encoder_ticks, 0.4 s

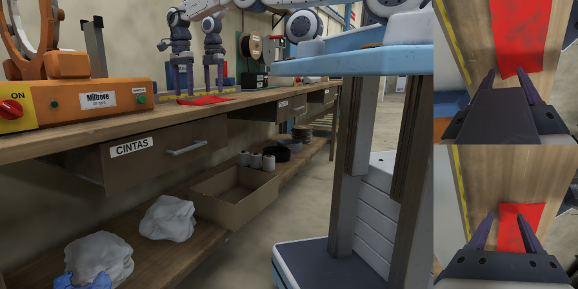R joints 39 26 123 0 31 -85, 554 -410 653, 0 0 -100, -71 71 0, 53. L joints -49 72 29 0 80 -86, 683 -279 652, -1 0 -100, -71 71 1, 50. Torso joints 696. Camera 715 662 707, -15 -95 -26, -99 16 -3
2497,2338,3451,2048,2403,1085,53,1492,2867,2373,2052,2957,1069,50,696

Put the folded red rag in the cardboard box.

2496,2380,3458,2048,2355,1085,53,1492,2883,2393,2052,2921,1069,50,696
